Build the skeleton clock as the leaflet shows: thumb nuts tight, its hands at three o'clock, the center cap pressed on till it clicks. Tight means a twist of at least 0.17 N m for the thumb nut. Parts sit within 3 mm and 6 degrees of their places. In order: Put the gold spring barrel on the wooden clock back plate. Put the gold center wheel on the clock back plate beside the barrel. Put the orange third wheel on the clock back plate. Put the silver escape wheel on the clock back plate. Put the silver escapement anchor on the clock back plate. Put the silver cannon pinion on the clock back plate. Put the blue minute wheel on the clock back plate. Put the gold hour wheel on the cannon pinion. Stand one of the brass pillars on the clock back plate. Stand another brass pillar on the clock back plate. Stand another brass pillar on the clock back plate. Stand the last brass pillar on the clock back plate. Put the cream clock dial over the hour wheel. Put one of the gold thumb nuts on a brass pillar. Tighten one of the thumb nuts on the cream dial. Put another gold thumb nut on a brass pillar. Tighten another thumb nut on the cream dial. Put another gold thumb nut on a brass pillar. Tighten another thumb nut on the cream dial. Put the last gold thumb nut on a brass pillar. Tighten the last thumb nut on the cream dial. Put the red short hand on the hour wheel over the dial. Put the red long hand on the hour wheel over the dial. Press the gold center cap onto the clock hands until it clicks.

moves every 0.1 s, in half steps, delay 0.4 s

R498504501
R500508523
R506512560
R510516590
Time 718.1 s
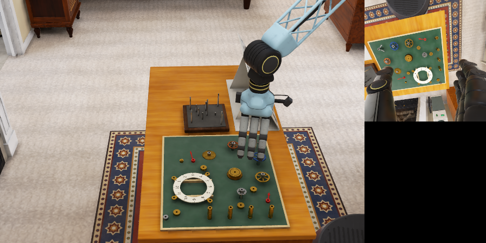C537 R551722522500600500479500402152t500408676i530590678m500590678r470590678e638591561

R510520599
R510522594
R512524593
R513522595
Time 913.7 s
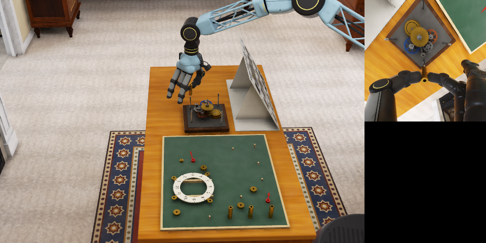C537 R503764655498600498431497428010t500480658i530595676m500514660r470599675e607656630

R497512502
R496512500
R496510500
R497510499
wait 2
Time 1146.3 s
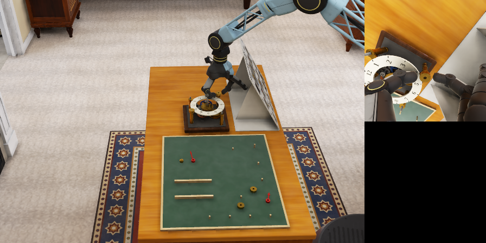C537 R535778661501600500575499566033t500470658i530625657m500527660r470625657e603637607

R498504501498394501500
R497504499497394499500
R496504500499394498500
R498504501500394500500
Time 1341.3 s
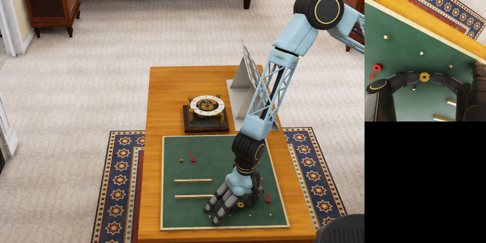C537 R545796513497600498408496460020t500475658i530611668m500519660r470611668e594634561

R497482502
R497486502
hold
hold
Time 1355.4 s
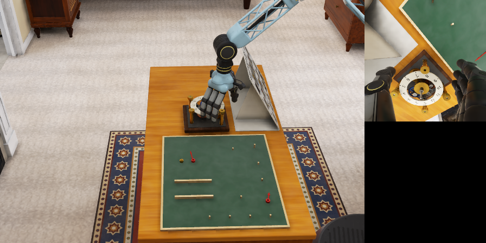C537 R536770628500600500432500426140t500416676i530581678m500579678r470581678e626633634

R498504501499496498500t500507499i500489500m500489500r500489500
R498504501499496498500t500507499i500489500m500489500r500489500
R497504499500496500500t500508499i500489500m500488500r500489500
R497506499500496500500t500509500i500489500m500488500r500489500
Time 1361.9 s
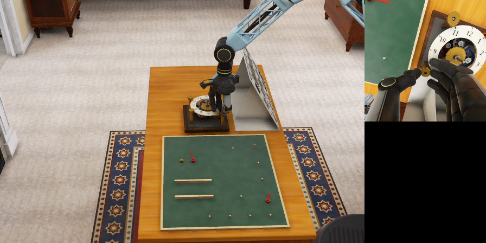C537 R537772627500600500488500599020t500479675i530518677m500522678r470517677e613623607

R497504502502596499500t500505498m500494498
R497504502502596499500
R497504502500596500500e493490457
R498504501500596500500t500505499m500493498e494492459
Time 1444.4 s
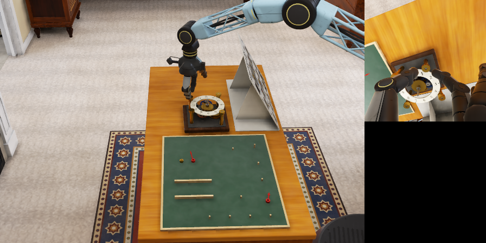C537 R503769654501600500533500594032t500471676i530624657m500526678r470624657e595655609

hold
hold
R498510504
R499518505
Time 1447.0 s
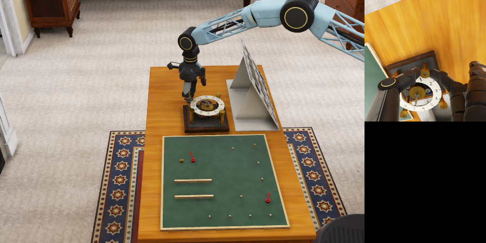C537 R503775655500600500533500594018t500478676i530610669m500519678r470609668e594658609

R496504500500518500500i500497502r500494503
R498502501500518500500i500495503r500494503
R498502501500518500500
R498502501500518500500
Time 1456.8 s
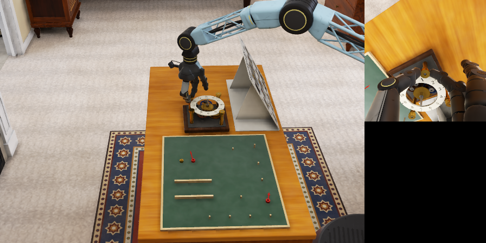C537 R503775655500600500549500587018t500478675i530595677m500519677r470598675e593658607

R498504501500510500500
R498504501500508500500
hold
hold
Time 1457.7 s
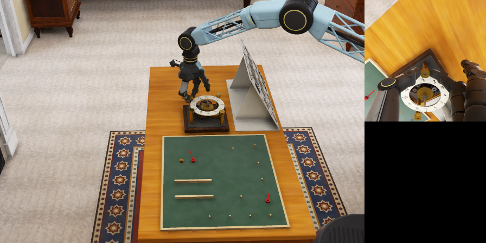C537 R503775655500600500557500582018t500478675i530595677m500519677r470598675e593657606

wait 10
R497504502500506500500
R497504502500510500500
R497502502500512500500
R497502502499512498500
R497502502499512498500
R497504502500512500500
R497502502500512500500
R497502502500512500500
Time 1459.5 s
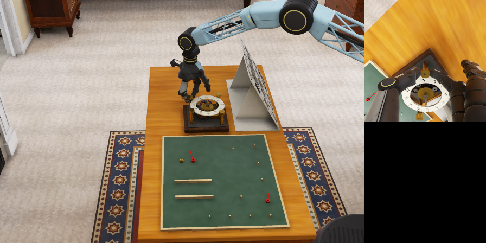C537 R503775655500600500562500579018t500478675i530595677m500519677r470598675e593658606

hold
hold
hold
hold
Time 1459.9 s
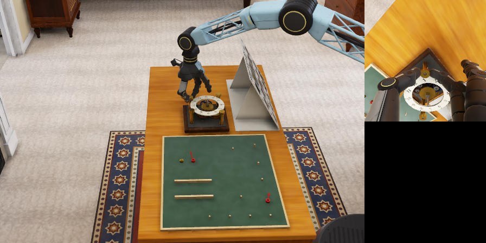C537 R503775655500600500566500575018t500478675i530595677m500519677r470598675e592658606

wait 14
Rt500514495m500480492r500499500
Rt500503499m500495499r500499500
Rt500499500m500501500r500501500
Rr500501500
Rt500500499
Rt500500499m500500499
Rt500497500m500503500
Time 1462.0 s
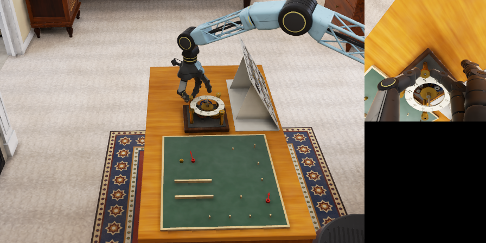C537 R503774655500600500568500573020t500477676i530595677m500520678r470597676e592658605

Rt500496500m500504500
Rm500503500
Rt500498500i500511494m500502500r500510494
R498502501i500517491r500515491
R498494501i500517490r500516490
R497484502i500516489m500501500r500515489
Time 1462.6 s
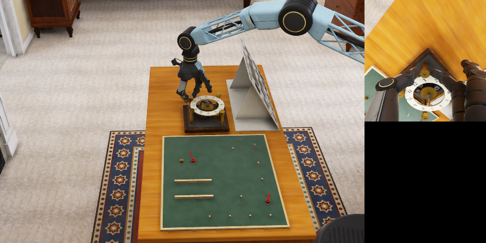C537 R503774655500600500568500573029t500472676i530595677m500525678r470598676e592658605

R496466500i500512490r500512490
R496456498i500510492r500509493e521450499
R498446489i500506495e524442493
R498452485i500504497r500502498
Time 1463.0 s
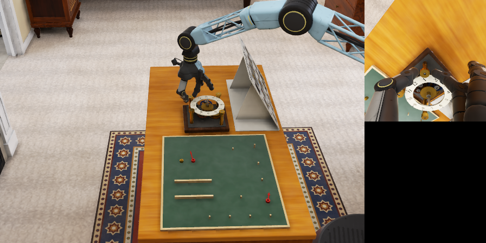C537 R503773655500600500568500573031t500472676i530611667m500525678r470613666e593657605

R496474486
Rr500501499
hold
hold
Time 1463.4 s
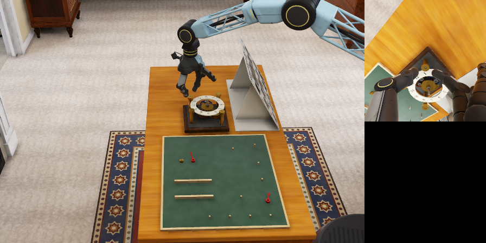C537 R503763654500600500569500573031t500472676i530623658m500526678r470624657e595650604

hold
Rt500495502m500506502
Rt500477507m500523506
Rt500458506m500539505
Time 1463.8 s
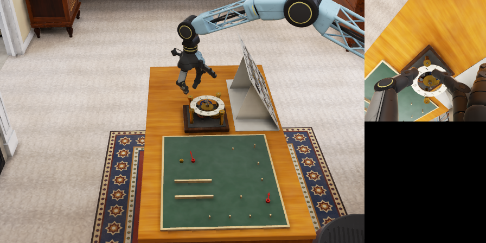C537 R503761653500600500568500573031t500472676i530625657m500526678r470625657e595650604

Rt500447500m500552499
Rt500456494m500539495
Rt500475494m500526494
Rt500486495m500511497
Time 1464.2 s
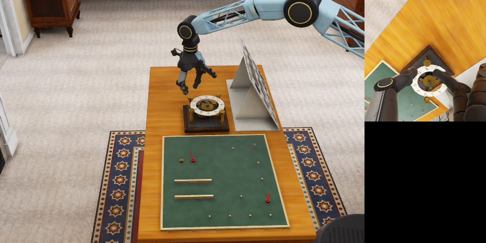C537 R503761653500600500568500573058t500460680i530625657m500541682r470625657e595650604

Rt500492497
Rt500497499m500500499
R500502488500490500500t500503499m500495500
R500500469500478500500t500507500m500492500
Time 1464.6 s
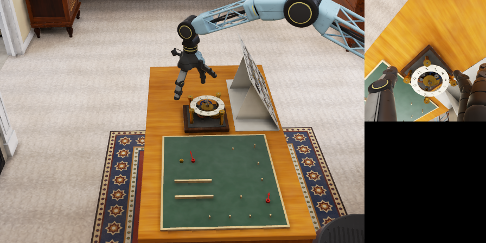C537 R503761653500600500568500573152t500413678i530625657m500588679r470625657e595650604

R503498451500468500500t500509499m500491500
R505498443500466500500t500510500m500490500
R510498438500466500500t500509500m500490500
R511496433500466500500t500508500m500490500
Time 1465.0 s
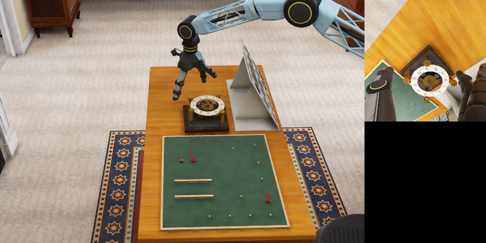C537 R503761651500600500565500576152t500411677i530625657m500587678r470625657e596648603

R516494425499466498500t500506499m500489499
R521492418499466498500t500506499m500489500
R525494410500466500500t500507499m500489500
R530496407500466500500t500508500m500489500
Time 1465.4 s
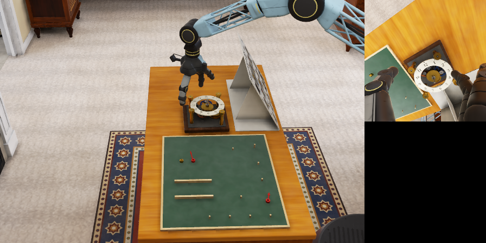C537 R506760640500600500546500589128t500422677i530625657m500574678r470625657e598639598

R532496406500466500500t500508500m500489500
R536496404501464497500t500509500m500489500
R541496401501466497500t500509500m500489496
R546498398499466498500t500509500m500488490
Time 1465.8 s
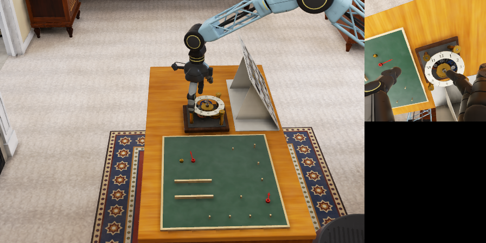C537 R511758623499600501523500597107t500430676i530625657m500560678r470625657e602629591

R550502397499466498500t500509500m500489486e543440467
R555504397499466498500t500509500m500490487
R554506395499466498500t500509499m500491492
R554508395499466498500t500510494m500490496
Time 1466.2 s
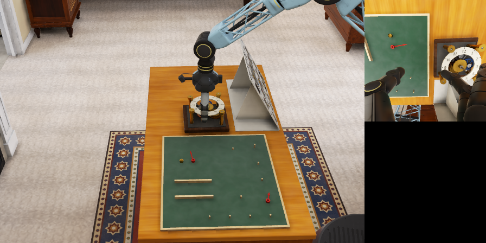C537 R519757603499600501499499600083t500439676i530625657m500546676r470625657e608619582

R555512394499466498500t500511489m500491499
R558516395500466500500t500511485
R558518398500466500500t500510487
R558518402499466498500t500509492
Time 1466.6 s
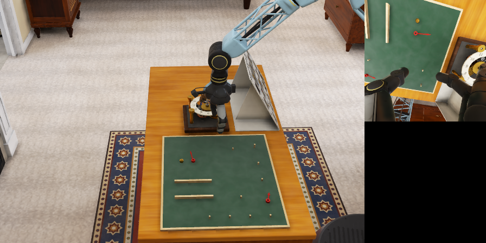C537 R531757583499600501475499597059t500449675i530625657m500532661r470625657e614611575

R555522409499466498500t500508497
R554526411499466498500t500506500
R553532417500464500500t500505501e516486472
R551534418500466500500t500504501
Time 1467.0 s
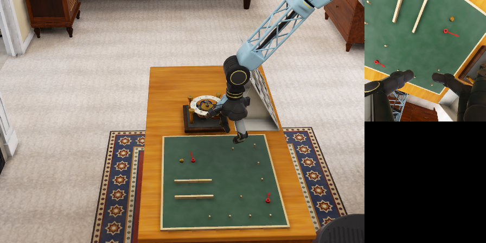C537 R544760560499600501450498587035t500466658i530625657m500524660r470625657e618605567

R547536427499466498500t500503500
R542536430499466498500
R537538441500466500500
R534540447500466500500
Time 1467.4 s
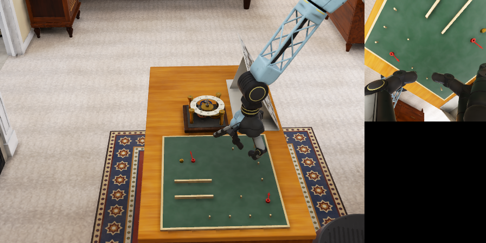C537 R554765545498600501433498574029t500472658i530625657m500524660r470625657e620604561

R530542456500466500500
R524544462497466499500
R520544467498466501500
R518546473500466500500
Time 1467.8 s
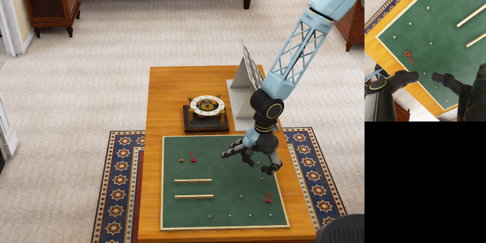C537 R564772530498600501415498553027t500474658i530625657m500524660r470625657e618606555

R515546475500474500500
R510544478500486500500
R507542484
R503540489
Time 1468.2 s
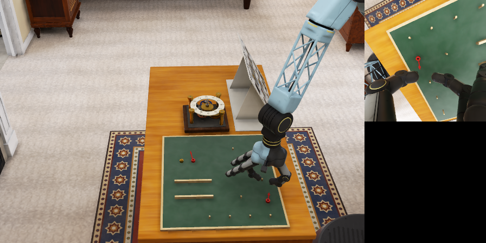C537 R568780524498600500406498534027t500474658i530625657m500524660r470625657e613610551

R501530495
hold
hold
hold
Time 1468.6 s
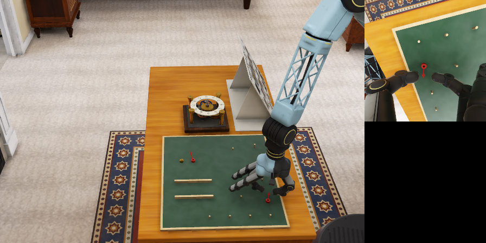C537 R571789520498600500403498525027t500474658i530625657m500524660r470625657e609615546

hold
R497514502
R497522502
R497528502
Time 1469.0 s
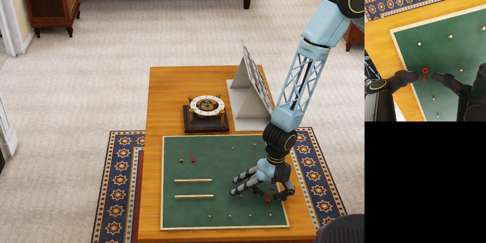C537 R571790520498600500403498526027t500474658i530625657m500524660r470625657e609616545

R496526500
R498522501
R498518501
R498512501
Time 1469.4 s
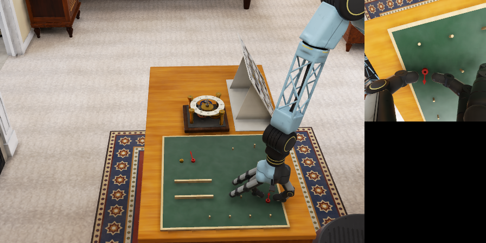C537 R571793520498600500403498526027t500474658i530625657m500524660r470625657e607619544

hold
hold
Rt500502500m500496500
Rt500504500m500495500
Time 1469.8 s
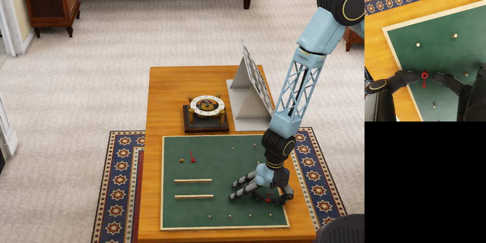C537 R571796520498600500403498526027t500474658i530625657m500524660r470625657e605621543

R497504499m500495500
Rt500504500m500495500
Rt500503500m500495500
Rt500503500m500495500
Rt500503500m500495500
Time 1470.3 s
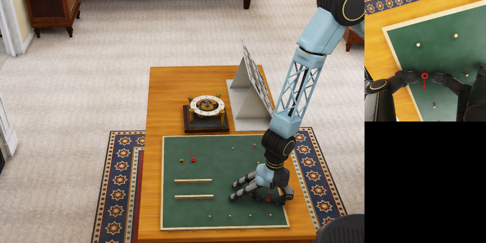C537 R571796520498600500403498526022t500476658i530625657m500521660r470625657e605621543

Rt500501500m500499499
Rt500500499i500499501m500497498r500498502
Rt500502499i500495504m500495497r500493506
Ri500492507r500493506
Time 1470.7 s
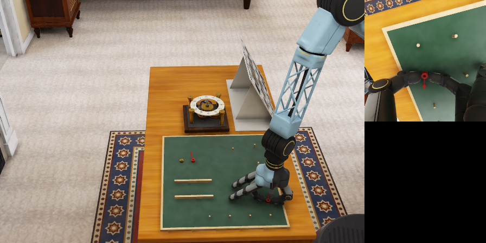C537 R571796520498600500403498526013t500479658i530625657m500516661r470625657e605621542

Rt500503499i500492506m500495498r500492506
R497496499i500492506r500492506
R497488499i500493505r500492506
R498484501i500492505r500492505
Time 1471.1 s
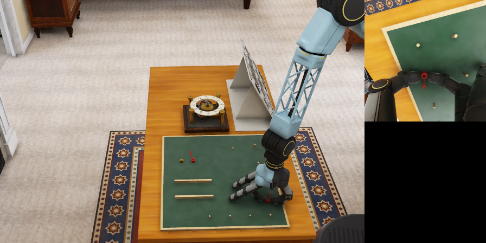C537 R571797520498600500403498526012t500479657i530621660m500514660r470621660e605621542

R498484501t500503499i500492505m500496499r500492505
R497484502i500493504r500493504
R497482502i500493504r500493504
R498482504t500504498i500494503r500494503
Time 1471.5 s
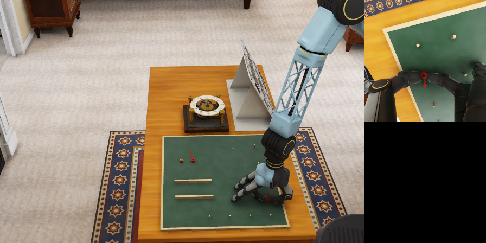C537 R571795519498600500403498526009t500480657i530612667m500513659r470612667e606619543

R499484503m500496498e517478513
R498492501e512484509
Re510488501
hold
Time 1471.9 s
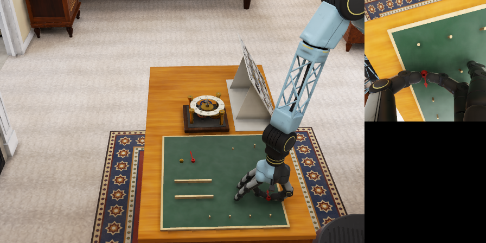C537 R571790520498600500403498526009t500480658i530602673m500512660r470602673e609616545

hold
hold
R498502501
hold
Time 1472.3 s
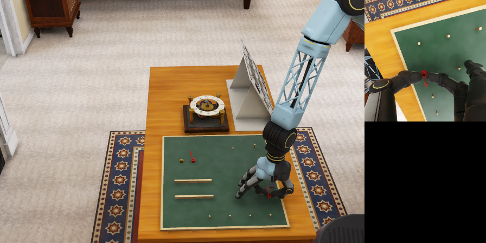C537 R571789520498600500403498526009t500481658i530601673m500512660r470600673e609615547

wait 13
R495494503499498498500
R494484506499496498500
R491476508501496497500
R491476508501496497500
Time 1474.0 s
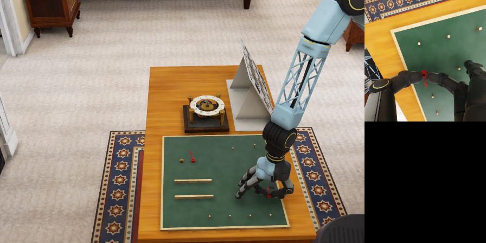C537 R571789520498600500403498526009t500481658i530601673m500512660r470600673e609615547

R488476512501496497500
R490476518499496498500
R487472522501496497500
R482470525501496497500
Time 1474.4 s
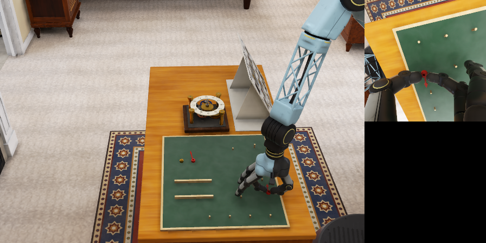C537 R570784521499600501403499523009t500481658i530601673m500512660r470600673e611613551

R479470531500496496500
R479470538500496496500
R476468545501496497500
R474468546501496497500
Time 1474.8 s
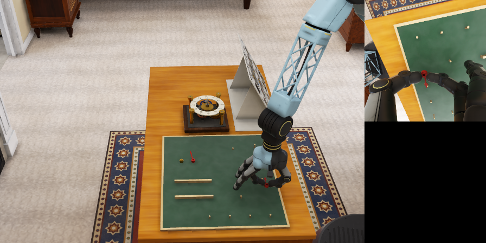C537 R567778525500600501402500520009t500481658i530601673m500512660r470600673e613610556

R473468551501496497500
R471470557501496497500
R468472563501496497500
R464474568501496497500
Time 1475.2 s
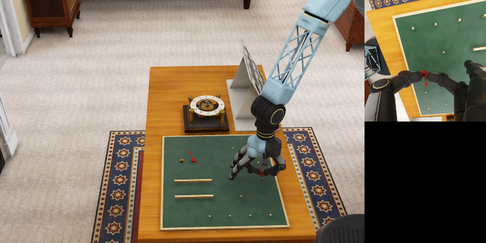C537 R563771533502600501402502517009t500481658i530601673m500512660r470600673e616608564

R461474575499496498500
R460474578499496498500
R458476581501496497500
R457478584501496497500
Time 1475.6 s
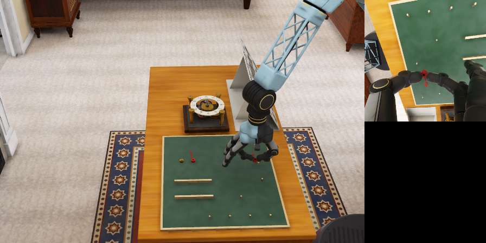C537 R557765545504600501401504514008t500481658i530601673m500512660r470600673e618606573

R458480589501496497500e514500547
R459480590501496497500e513502548
R457484591501496497500
R456490590501496497500
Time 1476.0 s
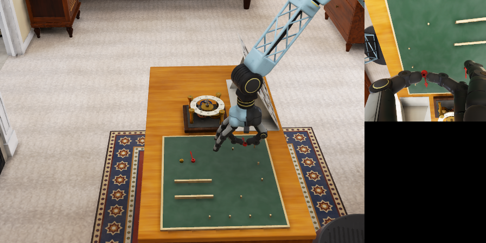C537 R548758563505600501401505511008t500481658i530601673m500512660r470600673e619607582

R460494592
R462494593502496499500
R462496593502496499500
R462500593501496497500
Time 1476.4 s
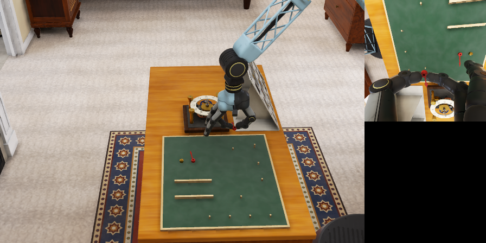C537 R541755579507600502401507508008t500481658i530601673m500512660r470600673e619611592

R462506593501496497500
R466506591502496499500
R469508584502496499500e501522537
R470512579502496499500e499524538
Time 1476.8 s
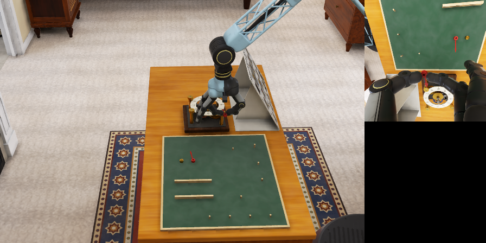C537 R534754597508600502401508506008t500481658i530601673m500512660r470600673e617616600

R472516578501496497500
R476518573501496497500
R478518565502496499500
R481518561502496499500
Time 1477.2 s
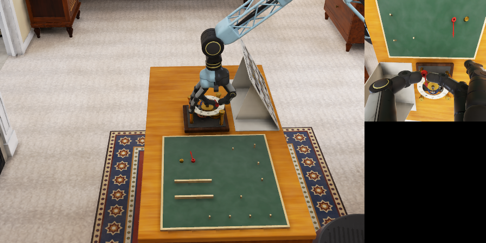C537 R527755616510599503401510503008t500481658i530601673m500512660r470600673e614623608

R483520557502496499500
R486520555
R489522548
R492522545
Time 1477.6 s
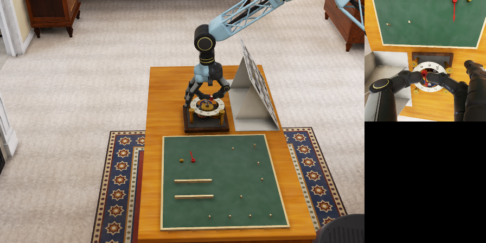C537 R523757627511599503401511500008t500481658i530601673m500512660r470600673e611631613

R493524539
R493524535
R494522529
R498522524
